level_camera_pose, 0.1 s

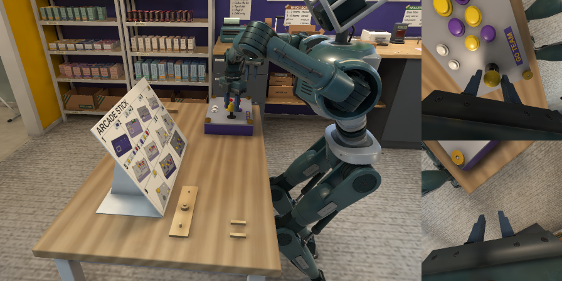R 208 450 1472, 0 100 0, -88 0 47, 29. L 88 470 1128, 0 100 0, 71 0 -71, 42. Base. Camera 572, 0 49 87, 100 0 0
R552613618500600500412500547029 L522617532500600500571500429042 B500500500

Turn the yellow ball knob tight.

L522617532500600500570500429002
